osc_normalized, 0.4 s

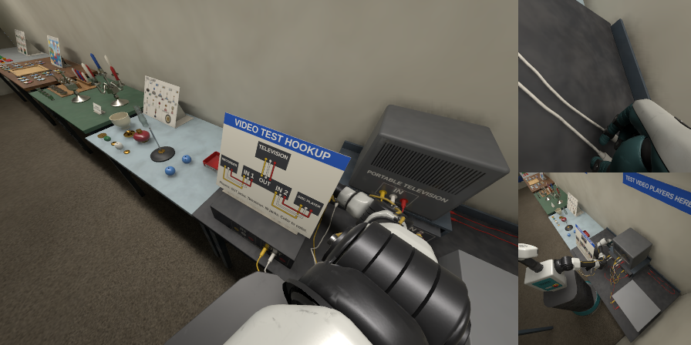R 391 -641 20, -14 -20 -97, 86 -50 -3, 8, tips 15 31 124, 16 64 126, 7 43 74, -10 40 66, -22 39 59. Base. Head -38 45. Camera 66 -56 669, 53 -43 -73, -62 -79 1

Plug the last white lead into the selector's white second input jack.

[-0.001, 0.000, -0.023, 0.000, 0.000, 0.000, 0.83, 0.000, 0.000, 0.000, 0.000, 0.000, 0.000, 0.000, 0.000, 0.000, 0.000, 0.000, 0.000, 0.000, 0.000, 0.000, 0.000, 0.000, 0.000, 0.000, 0.000]
